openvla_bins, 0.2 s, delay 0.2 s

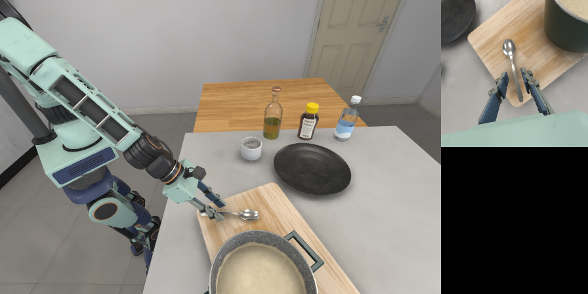R -8 186 604, 61 63 48, -8 65 -76, 36. Camera 1511, -6 -76 -64

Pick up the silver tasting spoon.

128 131 131 128 128 128 66
